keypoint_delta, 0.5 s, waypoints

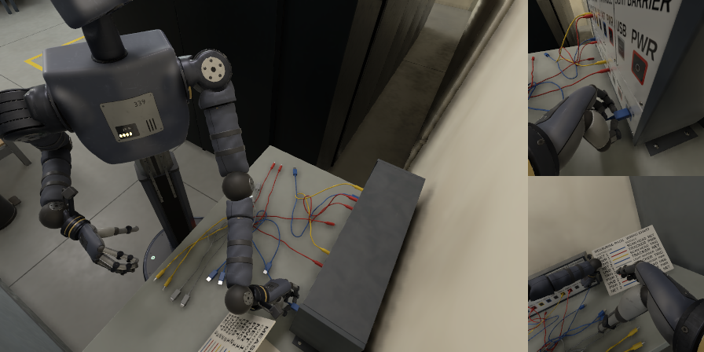R -334 736 354, 87 46 19, 30 -20 -93, 96, tips 15 -12 123, 21 106 124, 4 106 125, -13 107 122, -28 104 102. L 115 925 249, 46 84 -29, -54 0 -84, 3, tips 12 -35 106, 18 -61 109, 7 -45 62, -10 -42 56, -22 -42 51. Base. Camera 979, 2 77 64, 100 -3 0

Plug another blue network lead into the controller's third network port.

R503500498499501501499502500t500500500i500500500m500500500r500500500l500500500 L496500503495500495503500508t500507501i499493500m500500501r500500501l501501501 B501500500
